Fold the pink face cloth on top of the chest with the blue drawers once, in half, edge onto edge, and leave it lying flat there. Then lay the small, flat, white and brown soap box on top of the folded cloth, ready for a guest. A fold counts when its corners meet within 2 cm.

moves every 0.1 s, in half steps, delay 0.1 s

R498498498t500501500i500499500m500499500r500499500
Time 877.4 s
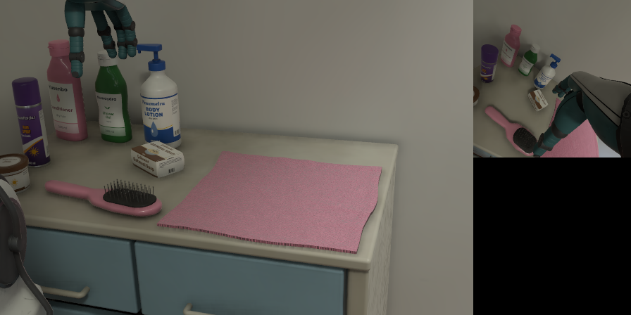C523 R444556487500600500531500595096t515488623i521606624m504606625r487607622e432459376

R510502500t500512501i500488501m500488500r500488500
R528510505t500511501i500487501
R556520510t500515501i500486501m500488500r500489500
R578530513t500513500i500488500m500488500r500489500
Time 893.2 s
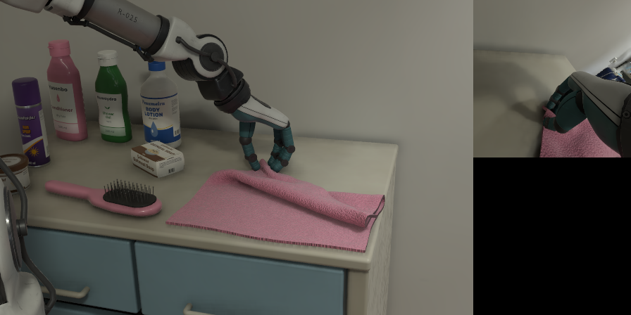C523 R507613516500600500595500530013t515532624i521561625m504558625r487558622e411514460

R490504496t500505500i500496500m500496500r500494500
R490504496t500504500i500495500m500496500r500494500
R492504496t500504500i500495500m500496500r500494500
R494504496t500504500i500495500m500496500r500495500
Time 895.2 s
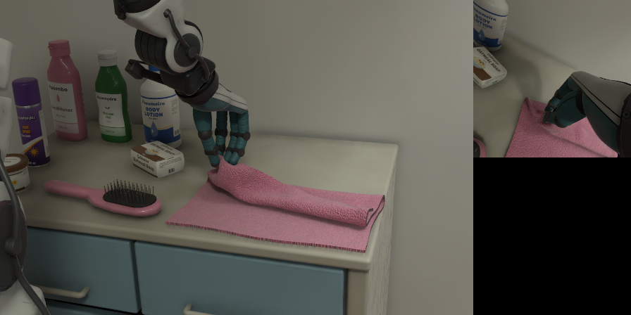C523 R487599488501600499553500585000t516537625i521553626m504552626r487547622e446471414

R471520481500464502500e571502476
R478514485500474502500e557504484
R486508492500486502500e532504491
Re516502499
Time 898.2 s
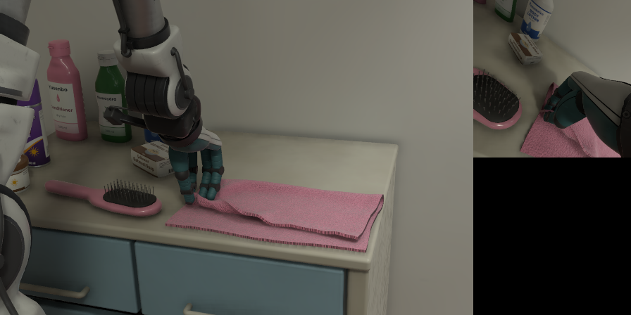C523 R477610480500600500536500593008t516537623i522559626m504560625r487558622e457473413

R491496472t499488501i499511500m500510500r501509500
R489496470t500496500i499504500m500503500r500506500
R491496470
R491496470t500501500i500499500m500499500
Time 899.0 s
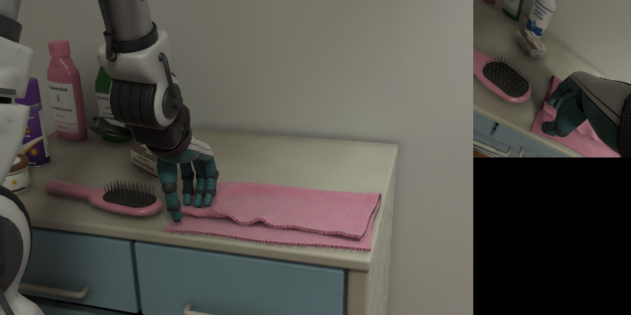C523 R474609468500600500536500593035t515522624i521572626m504572625r487572622e455469407

R496472488
R498462494
R498458496
R496450498
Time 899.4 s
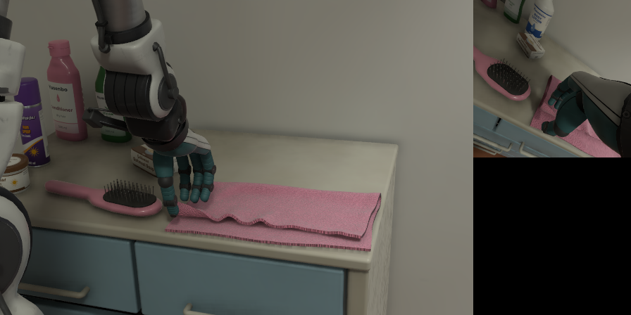C523 R473604466500600500536500593035t515522624i521572626m504572625r487572622e451466399

R498450500
R498454500
R498466498
R498480498
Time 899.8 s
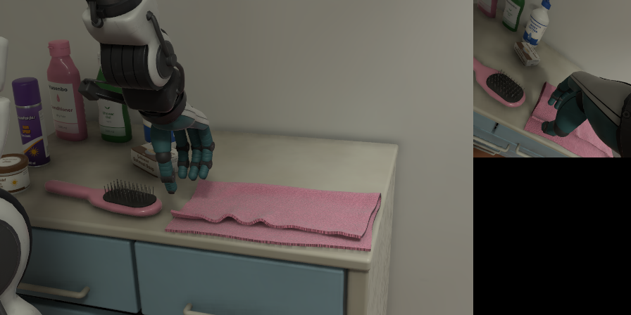C523 R473595466500600500536500593035t515522624i521572626m504572625r487572622e446463391

hold
hold
hold
R508516502508488498500
R516534507516478497500
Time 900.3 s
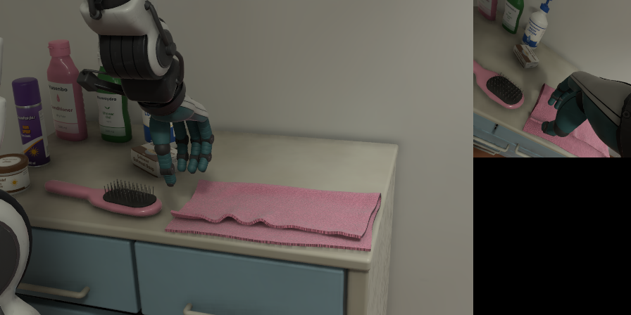C523 R473594466500600500535500594035t515522624i521572626m504572625r487572622e448463391

R520546509520472497500
R516544509520474495500
R512540506516482497500
R506534504508490498500
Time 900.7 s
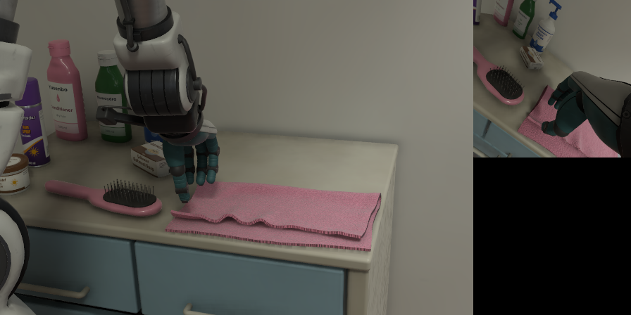C523 R478603469503599513518487598035t515522624i521572626m504572625r487572622e464469399

R500530502
R498528502
R500522506
R502512510
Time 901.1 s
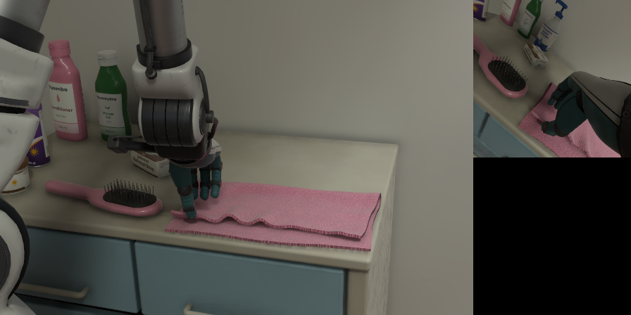C523 R478610470502599515515485598035t515522624i521572626m504572625r487572622e470473405

R502504514
R501498516
R503498518
R503498516
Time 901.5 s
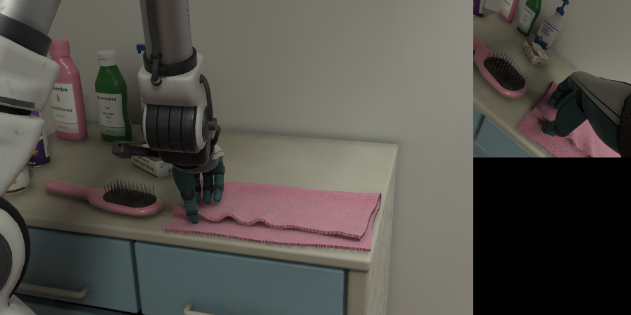C523 R479611473502599515515485598035t515522624i521572626m504572625r487572622e471475407

R503496518
R501496516502500500500
R500496510
hold
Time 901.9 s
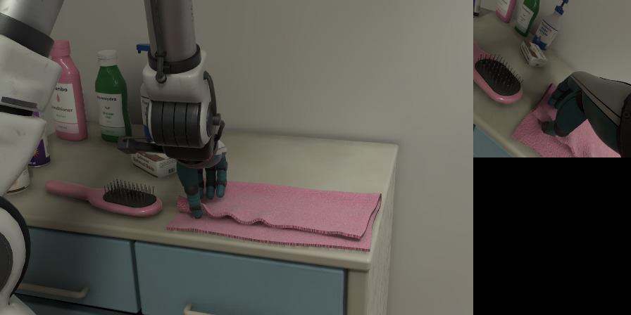C523 R480611477502599516515484598035t515522624i521572626m504572625r487572622e472475408

hold
hold
R498498496t500505500i500494500m500495500r500494500
R498498494
R498498492t500505500i500494500m500495500r500494500
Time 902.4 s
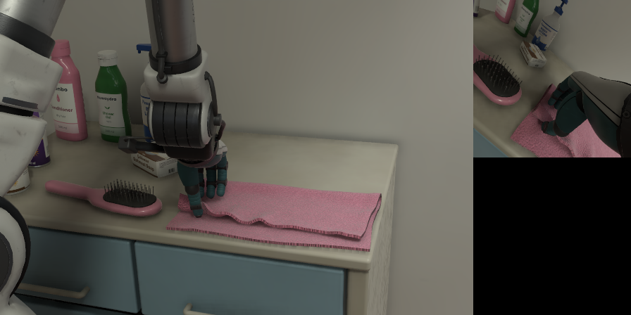C523 R480611476502599516515484598030t515524624i521569626m504570625r487569622e472475408

R496498492t500505500i500494500m500495500r500494500
R496498492t500504500i500494500m500495500r500494500
R496498492t500504500i500494500m500495500r500494500
R496498492t500504500i500494500m500494500r500494500
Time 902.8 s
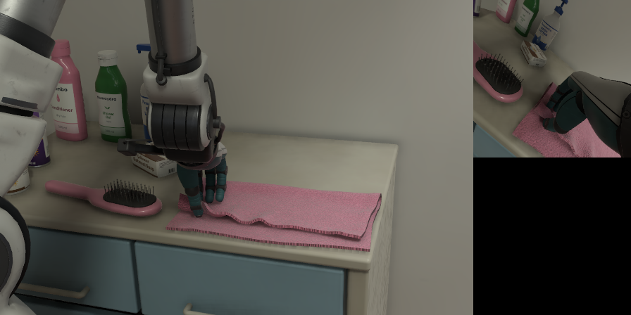C523 R480611475502599516515484598018t515530625i521561626m504564626r487562622e472475407

R496496492t500505500i500494500m500494500r500494500
R496496492t500505500i500494500m500494500r500494499
R496496492t500505500i500493500m500494500r500494499
R496496492t500505500i500493500m500494500r500494500
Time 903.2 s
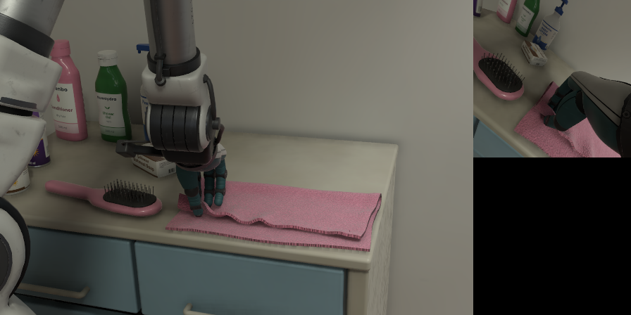C523 R480611474502599516515484598006t515535625i521555626m504557626r487555622e471475407

R498496492t500505500i500493499m500494500r500495500
R498496494t500506499i500494498m500494499r500495500
R498494496t500508499m500494499
R496486496t500509497m500498498
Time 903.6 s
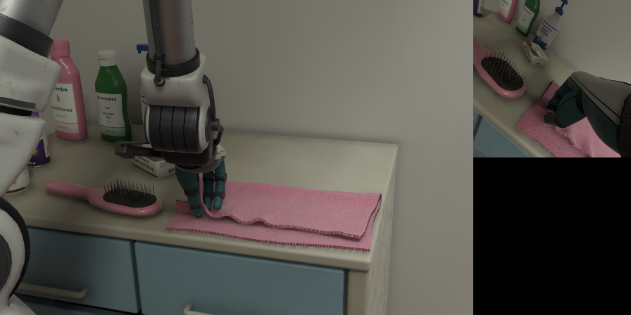C523 R480611472502599516515484598000t515537625i521552626m504550626r487548622e471474406

R494480492498500500500t502520493i498488496m501495497
R494478486496502500500t503531486i498482492m501491495
R495482482494502500500t504534484i498480491m501490495
R495492482492502502500i499480491
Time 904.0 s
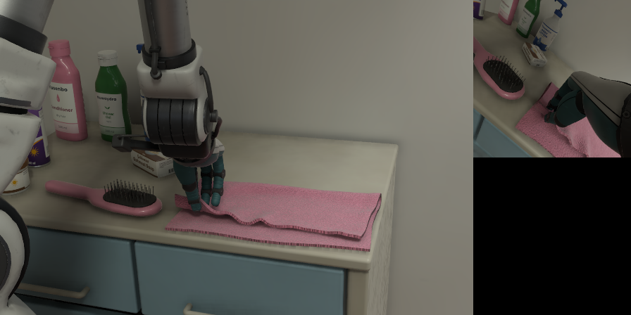C523 R479608471502599514515486598000t514538625i520551626m504550625r487547621e468471402

R493502482490504502500
R493510484490504502500
R493510484490502502500
hold
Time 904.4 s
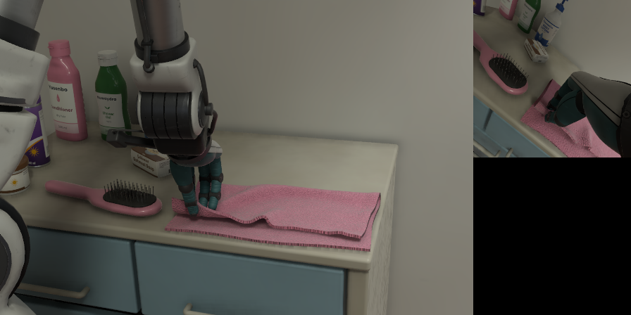C523 R478609467501600507518493598000t515539625i521551626m503549625r487547621e466471402

hold
hold
R496498494496502500500t504532485
R494498486492502500500t503523490i499487495m501497497r500504501
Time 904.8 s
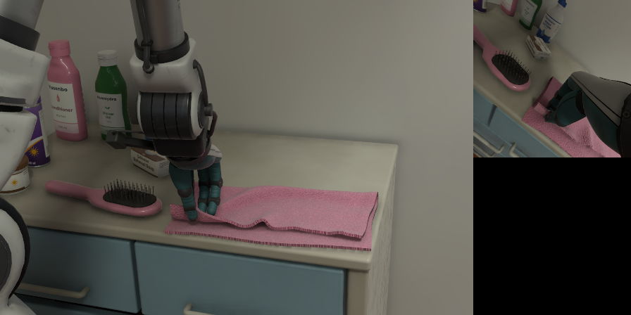C523 R478610466501600505518495598000t515539625i521551626m503549625r487547621e466471402

R493498482488500502500t501505497i500502499m501507499r500511501
R493498482484500503500t500493499i500511499m501514501r500513500
R493500482482500503500t500490500i499508499m501512500r501509500
R493498482484500501500t501489500i500512499m500510501r501508499
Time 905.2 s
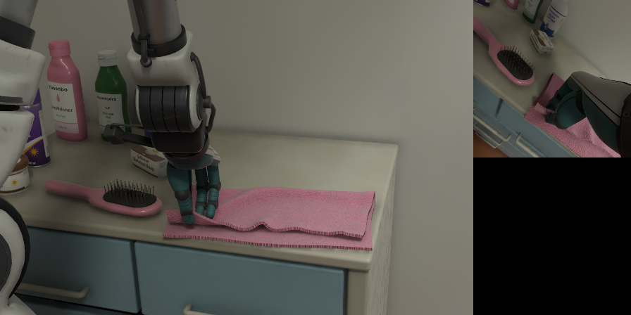C523 R477610462499600494518506598010t515535624i521557626m504561625r487559622e464470400

R495492482488500502500t500494500i500508499m500504500r500505500
R494486486492500502500t500499500i500504500m500501500
R496478490
R498468496i500499500
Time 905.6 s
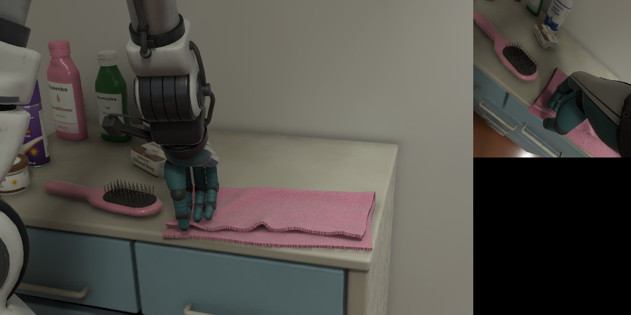C523 R476608459497599488518512598021t515529624i521565625m504564625r487564622e463468397

R510458500
R526450503
R544452503504502498500
R558460502510504498500
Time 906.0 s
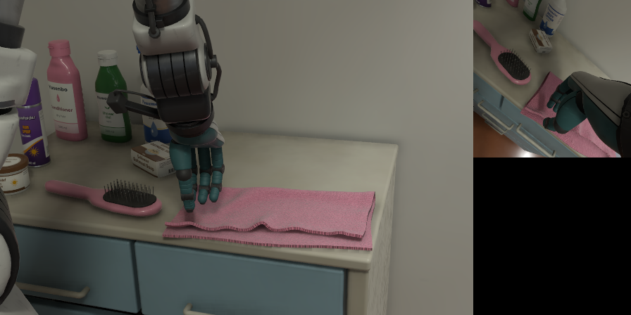C523 R481599459498599489519511598020t515529624i521564625m504564625r487564622e465466385

R576476503518506497500
R592492501524510495500
R602502497526512493500
R602506491526510493500
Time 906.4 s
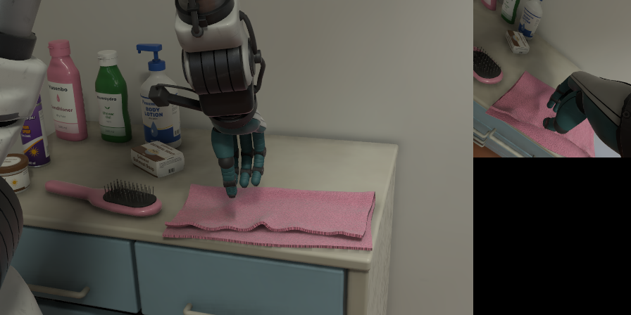C523 R499597460501600504525496597020t515529624i521564625m504564625r487564622e474469379

R599508485524508493500
R591510481520508495500
R585514475518506495500
R579514473518504495500
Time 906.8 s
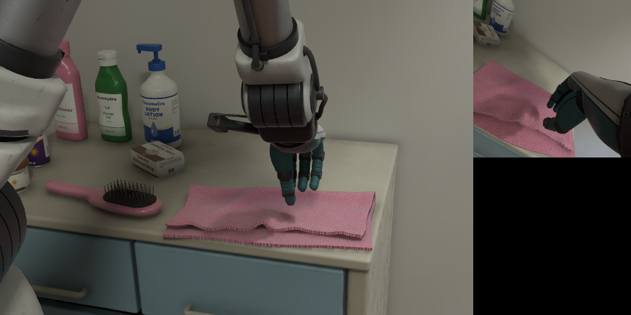C523 R519600457505598519529481594020t515529624i521564625m504564625r487564622e487475373

R561512476514504494500
R545508481510504496500
R522504491506502496500
hold
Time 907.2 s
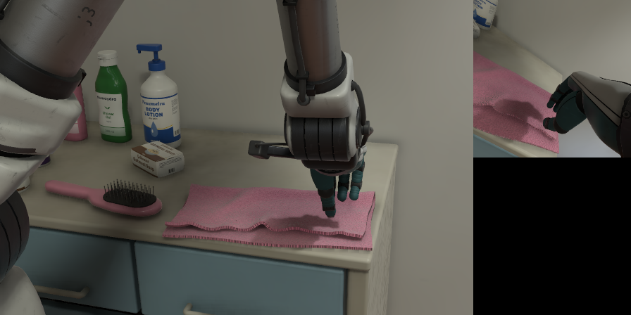C523 R530602453508596526531473591020t515529624i521564625m504564625r487564622e495480368

R498496500
R498496500500500500500
hold
R498498498t500494500i500506500m500506500r500507500
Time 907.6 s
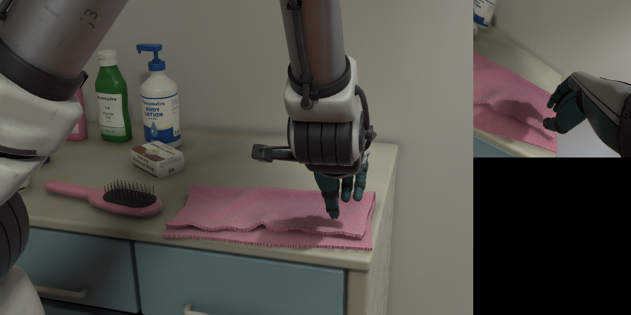C523 R530603454509596526531472591020t515529624i521564625m504564625r487564622e495480368

R498508498t500493500i500508500m500508500r500508500
R498522500
R498530500
R496528502
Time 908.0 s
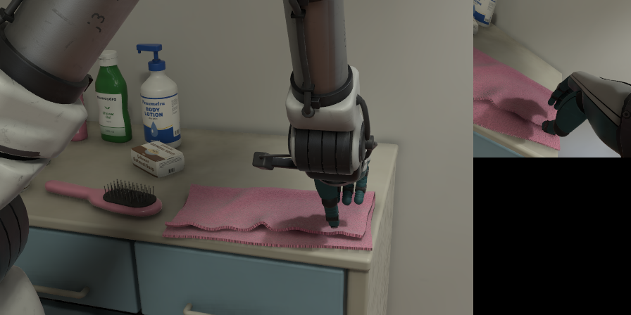C523 R530607454509596526530472591034t515523624i521572625m504572625r487572622e498483370

R498520504
R500512510
R502504512
R503498516
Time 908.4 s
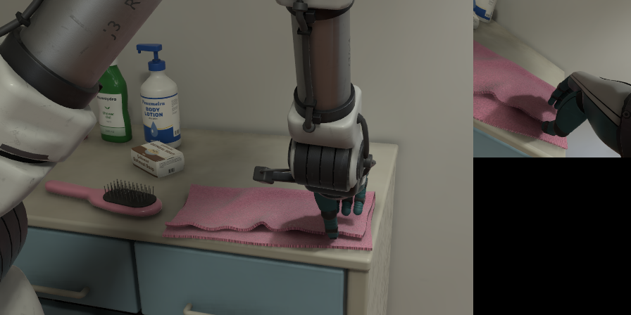C523 R530610456509596526531472591034t515523624i521572625m504572625r487572622e501485373

R503496518
R503496518
R501496516
R501496516
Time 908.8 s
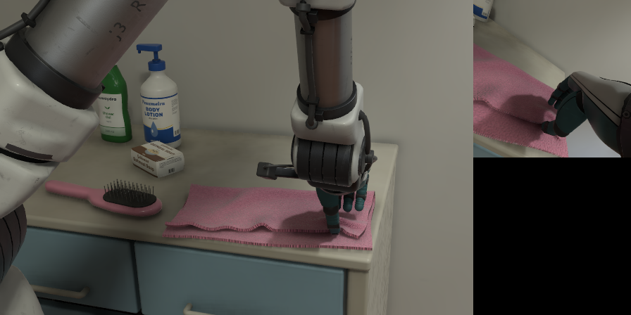C523 R531610459509596526531472591034t515523624i521572625m504572625r487572622e502486375

hold
hold
hold
hold
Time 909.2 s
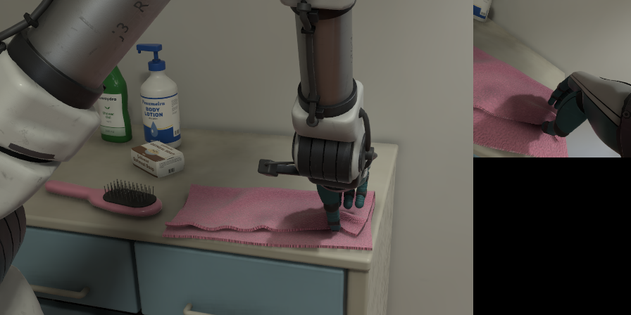C523 R532610461509596526531472591034t515523624i521572625m504572625r487572622e502486376

R498496500
R498498498t500506500i500496500m500495500r500494500
R498498496
R496498494m500495500r500494500
R496498492t500505500i500496500m500495500r500494500
R496498492t500504500i500496500m500495500r500494500
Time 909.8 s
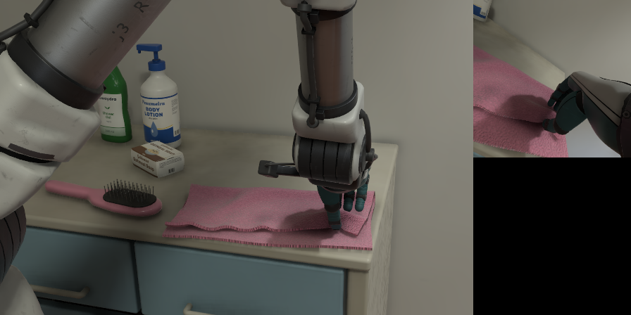C523 R531611460509596526530472591024t515528624i521568625m504567625r487566622e502486376

R496498492t500504500m500495500r500494500
R494498494t500504500i500496500m500495500r500494500
R494498492t500504500i500496500m500495500r500494500
R496496492t500504500i500496500m500495500r500494500
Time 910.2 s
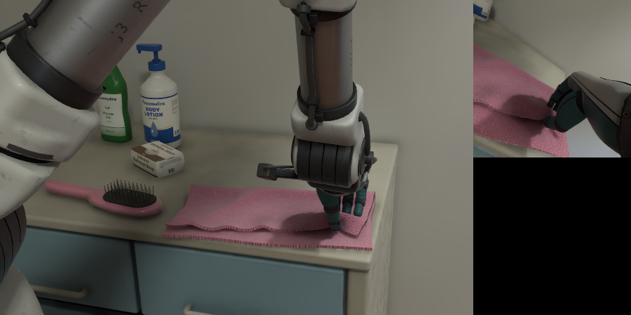C523 R531611459509596526530472591014t515533624i521563625m504561625r487558622e502486375

R496496492t500505500i500496500m500495500r500494500
R496496494t500505500i500496500m500495500r500494500
R496496494t500505500i500496500m500495500r500494499
R496496494t500506499i500495500m500494499r500495499
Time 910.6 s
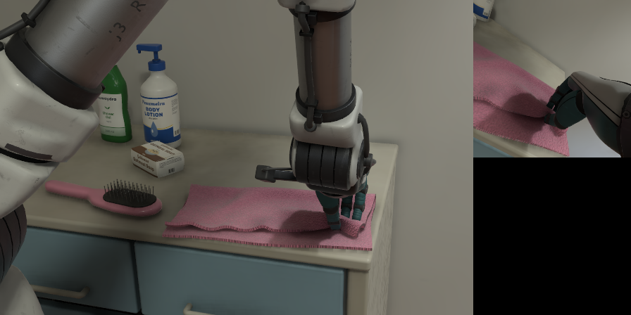C523 R531611457509596526531472591006t515537625i521559625m504556626r487551622e502486374

Rt500508499i500495500m500493499
R498494496t500507500i500494500m500493499
R502486494500498500500t499503499i500493500m500492499
R504482490500496500500i500492499m500497498
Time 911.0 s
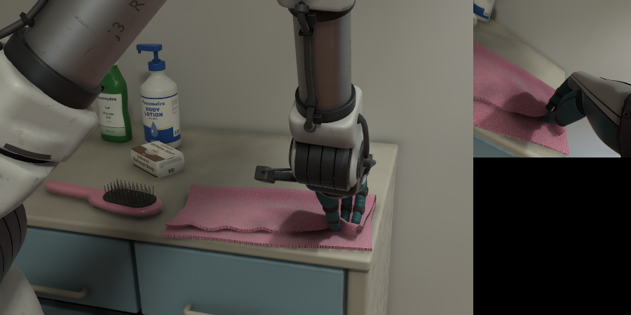C523 R531610457509596526530472591003t516537626i521557627m504553628r487547621e501485373

R508482488500494500500i500490498
R512490486500492500500t500518495i499492497m501494497
R512496486500492500500t502530489i498487494m501490495
R510500488500492500500t503539483i498482491m501487494
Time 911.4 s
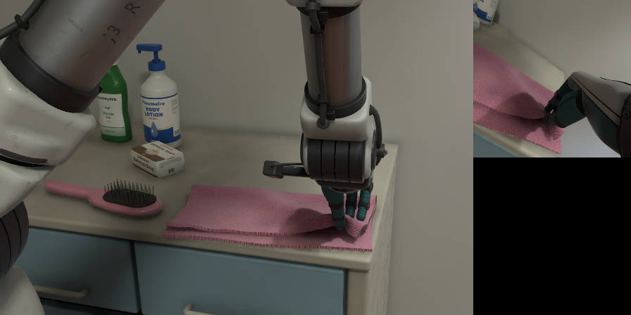C523 R533608454507596527526472593002t516536626i521553626m504552627r487547621e503487367

R504498492
hold
Ri500479491
hold
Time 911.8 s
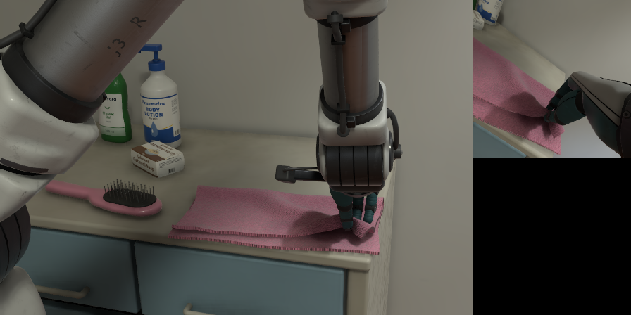C523 R534609453507596527524472593000t515539626i519555626m503552627r487547621e504488364

hold
R496496496t503528488i500484493m501491495r500503501
R494494492t501508496i501499498m500504498r500511501
R494488488t500487499i502513500m501515499r500520501
R494482486t500482499i502516499m501518498r499521500
